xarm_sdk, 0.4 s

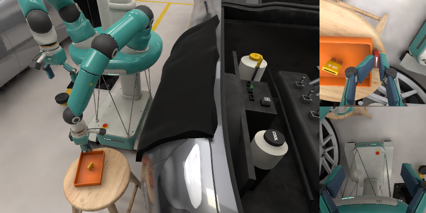R 435 -45 490, 0 0 -100, 0 -100 0, 96. L 562 48 188, 1 0 -100, -95 -30 -1, 21. Camera 985 484 952, -71 -15 -69, -21 98 1
right.set_servo_cartesian([435.4, -45.1, 490.1, -180.0, 0.1, 0.0])
right.set_gripper_position(850)
left.set_servo_cartesian([562.4, 48.0, 187.5, -179.2, -0.1, -72.5])
left.set_gripper_position(183)

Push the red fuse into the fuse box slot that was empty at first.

right.set_servo_cartesian([436.1, -45.0, 489.9, -180.0, 0.1, 0.0])
left.set_servo_cartesian([559.2, 48.5, 199.6, -179.9, 0.1, -72.5])
left.set_gripper_position(0)
